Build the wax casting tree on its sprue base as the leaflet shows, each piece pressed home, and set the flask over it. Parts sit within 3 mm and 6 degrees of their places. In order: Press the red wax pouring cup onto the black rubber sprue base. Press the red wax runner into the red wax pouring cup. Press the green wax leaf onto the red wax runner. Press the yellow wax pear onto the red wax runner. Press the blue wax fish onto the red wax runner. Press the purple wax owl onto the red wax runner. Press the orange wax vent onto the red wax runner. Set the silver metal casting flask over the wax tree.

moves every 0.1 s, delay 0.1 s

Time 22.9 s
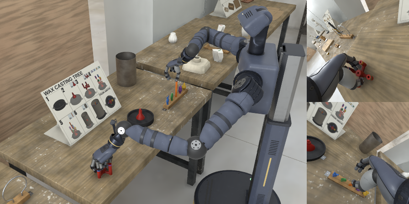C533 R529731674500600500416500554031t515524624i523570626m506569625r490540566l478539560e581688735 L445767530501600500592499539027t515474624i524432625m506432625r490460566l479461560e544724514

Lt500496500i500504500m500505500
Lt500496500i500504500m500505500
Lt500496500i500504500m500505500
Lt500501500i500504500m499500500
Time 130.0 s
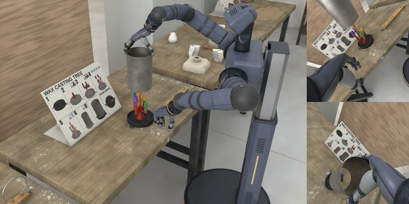C533 R484674629507600499404507529096t515480619i521618615m504618620r488614618l472610598e545642692 L515733561500600500566500425030t515476624i524431626m506430625r490459566l479461560e577649488

R502507501
R502508501
R501508500
R501507500
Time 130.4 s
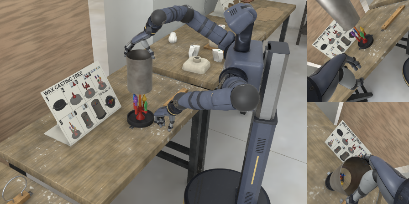C533 R484678630507600499404507529096t515480619i521618615m504618620r488614618l472610598e544644693 L515733561500600500566500425030t515476624i524431626m506430625r490459566l479461560e577649488

R501504500
R501501500
hold
hold
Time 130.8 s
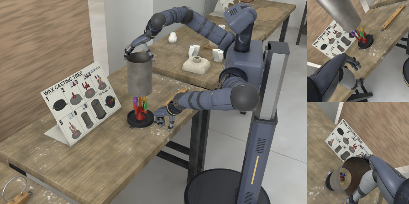C533 R484681630507600499404507529096t515480619i521618615m504618620r488614618l472610598e543645693 L515733561500600500566500425030t515476624i524431626m506430625r490459566l479461560e577649488

hold
hold
hold
R501497501
hold
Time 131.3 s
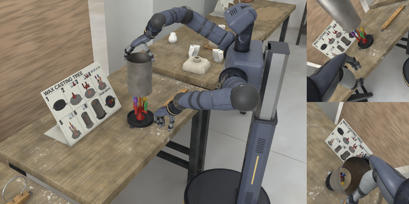C533 R484681630507600499404507529096t515480619i521618615m504618620r488614618l472610598e543645694 L515733561500600500566500425030t515476624i524431626m506430625r490459566l479461560e577649488

hold
hold
R501500501
R501503502
R500504502501500500500t498532506i498488504m500479504r502493502
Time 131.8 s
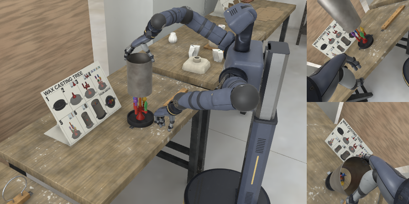C533 R484682630507600499404507529096t515480619i521618615m504618620r488614618l472610598e543646694 L515733561500600500566500425030t515476624i524431626m506430625r490459566l479461560e577649488

R500504501
R501507499
R502509499
R502511500
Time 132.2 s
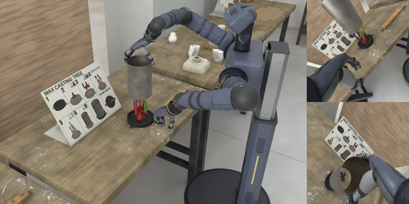C533 R484687630507600500404507529096t515480619i520618615m504618620r488614618l472610598e543647695 L515733561500600500566500425030t515476624i524431626m506430625r490459566l479461560e577649488

R501513501
R501515501
R501515501i498489504r502492502
R501515500
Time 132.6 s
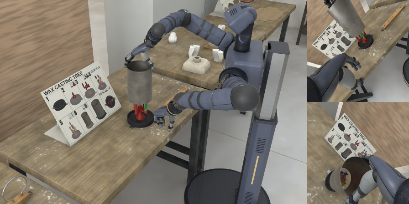C533 R484695631508600500404507529096t515480619i520618615m503618620r488614618l472610598e541651696 L515733561500600500566500425030t515476624i524431626m506430625r490459566l479461560e577649488

R500515500
R501515500r502490503
R501515500
R501515500
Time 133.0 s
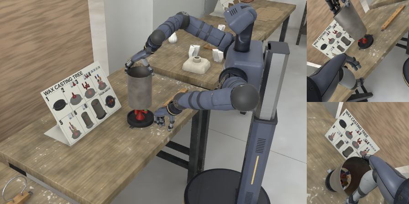C533 R484703631507600499404507529096t515480619i520618615m503617620r487613618l472610598e540655697 L515733561500600500566500425030t515476624i524431626m506430625r490459566l479461560e577649488

R501515500
R501516500
R501515500
R501515500
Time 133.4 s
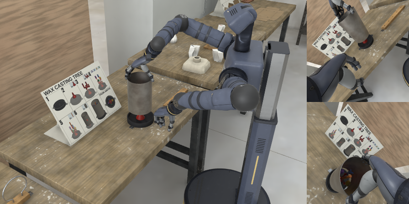C533 R484711630508600499404507529096t515480619i520618615m503617620r487613618l472610598e539659698 L515733561500600500566500425030t515476624i524431626m506430625r490459566l479461560e577649488

R501513500t496532506m501479503r503492503
R501511500
R502510500
R502508500i499490504r502494502
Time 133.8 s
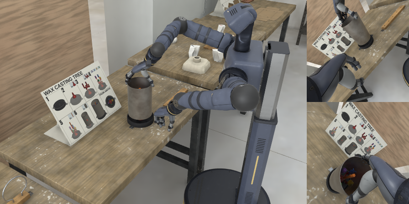C533 R484718630507600500404507529096t515480619i520618615m503617620r488613619l472610598e538662698 L515733561500600500566500425030t515476624i524431626m506430625r490459566l479461560e577649488

R501504500
R501500500
R501498500
hold
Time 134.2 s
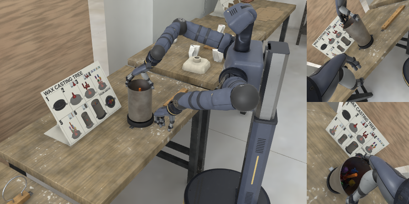C533 R484720630507600499404507529096t515480618i520618615m503617620r488613619l472610598e538663698 L515733561500600500566500425030t515476624i524431626m506430625r490459566l479461560e577649488

hold
R501499500
R501502500
R501503500
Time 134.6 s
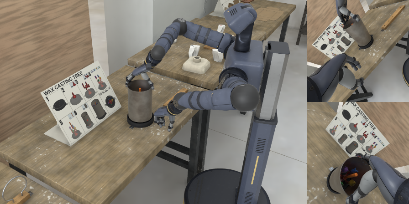C533 R484721630507600499404507529096t515480618i520618615m503617620r488613619l472610598e538663698 L515733561500600500566500425030t515476624i524431626m506430625r490459566l479461560e577649488

R501503500
R501502499
R501501499
R501500500500500500500
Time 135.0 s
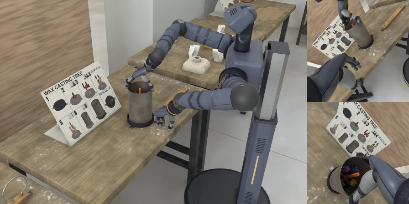C533 R484724630508600500404507529096t515480618i520618615m503617620r488613619l472610598e537665698 L515733561500600500566500425030t515476624i524431626m506430625r490459566l479461560e577649488

R501500500
R501500500
R501500500
R501501499
hold
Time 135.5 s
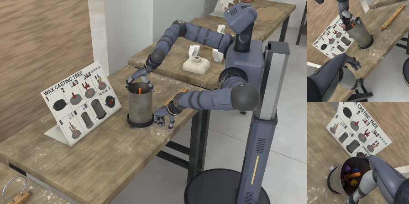C533 R484725630507600499405507529096t514479618i520618615m503617620r487614618l472610598e537665698 L515733561499600500566500424030t515476624i524431626m506430625r490459566l479461560e577649488

hold
R501502499t500516505i500495502m501489503r501496501
R501500499t501500500i500500501m500500501r500499500l500501500
Rt499499500i500502499m500501499r500502499l500501499
Rt501497499i500502498m500502498r500503498l500503498
Rt501497498i500503497m500503497r501504497l500504497
R500500500t501493495i500506494m500509491r501510493l500509492
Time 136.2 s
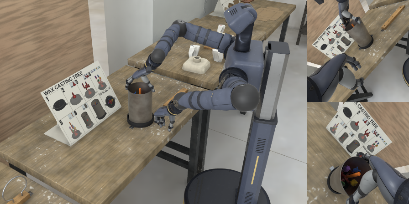C533 R484725630508600499404507529096t514476617i520621613m503621618r487617616l472613596e537665697 L515733561500600500566500424030t515476624i524431626m506430625r490459566l479461560e577649488

Rt500488489i500508494m501511488r500512490l498511489
Rt500490492m501508492r500509492
Rr500507493
Rt501498498l499503496
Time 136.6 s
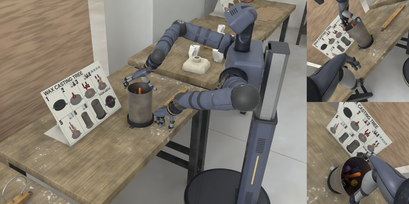C533 R484725630508600500404507529096t515465608i520629607m504631608r488629606l470623586e537665697 L515733561499600500566501425030t515476624i524431626m506430625r490459566l479461560e577649488

Ri501501500r500502498
R500500501m500499500
Rt500500499
hold
R500500500
hold
R500497500 Lt500505500i500495500m500495500
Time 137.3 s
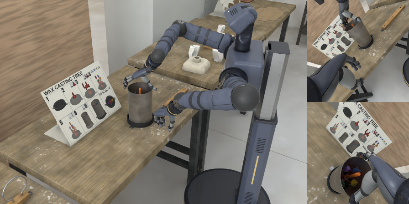C533 R484725630508600500404507529096t515464606i521630607m504630608r488631604l470624585e537665698 L515733561499600500566501425030t515476624i524431626m506430625r490459566l479461560e577649488

R500491500
R500483500 Lt500507500i500493500m500493500
R500475500 Lt500506500i500494500m500494500
R501468501 Lt500506500i500494500m500494500
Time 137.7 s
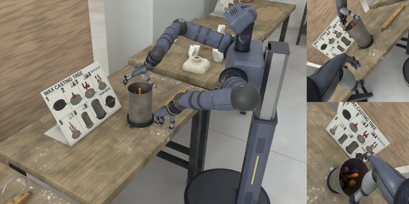C533 R484716630508600500404507529096t515464606i521630607m504630608r488631604l470624585e538662698 L515733561499600500566500425046t515484624i524423626m506422626r490459566l479461560e577649488

R502462502 Lt500507500i500493500m500494500
R506465509 Lt500506500m500495500
R513472521 Lt500508500i500492500m500493500
R519478530
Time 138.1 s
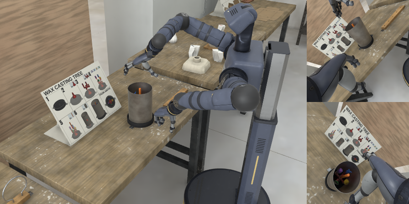C533 R487703635507600500404507529096t515464606i521630607m504630608r488631604l470624585e542655702 L515733561500600500566501424059t515490624i524416626m506416626r490459566l479461560e577649488

R522480533 Lt500509500i500492500m500491500
R522481533 Lt500506500m500494500
R521483532 Lt500509500i500492500m500491500
R519485529
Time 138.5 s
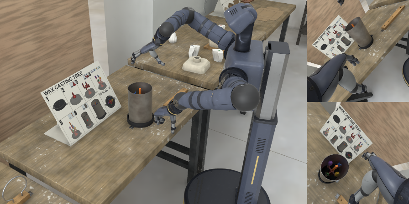C533 R498694651507600499404507529096t515464606i521630607m504630608r488631604l470624585e551651716 L516733561500600500566501424081t515501624i524405626m506405626r490459566l479461560e577649488

R516487525 Lt500509500i500491500m500491500
R512489521
R509492515500500499500 Lt501508498i500492498m500491499
R505495508
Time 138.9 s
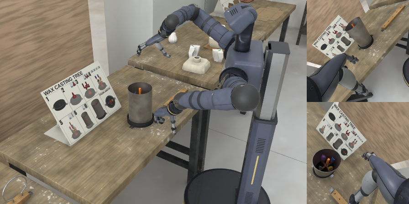C533 R502690659508600499404507529096t515464606i521630607m504630608r488631604l470624585e558651724 L516732561499600500566501425096t515509624i524398625m506397626r490459566l479461560e577649488

R502498503 Lm500496500
Lt500501500
hold
hold
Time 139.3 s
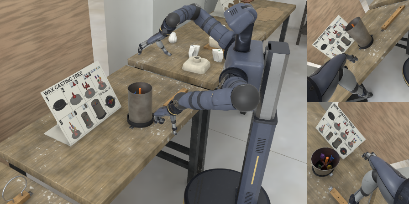C533 R503690659508600499404508529096t515464606i521630607m504630608r488631604l470624585e559651725 L515733561499600500566501424096t515513623i524394624m506393625r490459566l479461560e577649488

hold
hold
hold
hold
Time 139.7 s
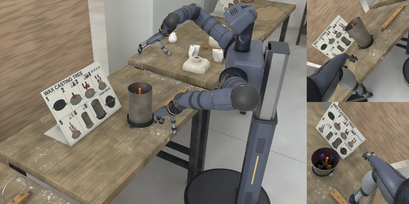C533 R503690659508600499404508529096t515464606i521630607m504630608r488631604l470624585e559651725 L515732561499600500566501425096t515512623i524394624m506393625r490459566l479461560e577649488

hold
hold
hold
hold
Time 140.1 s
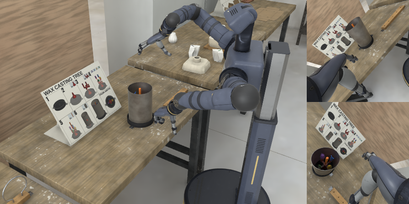C533 R503690659508600499404508529096t515464606i521630607m504630608r488631604l470624585e559651725 L515732561499600500566500425096t515512623i524394624m506393625r490459566l479461560e577649488

done
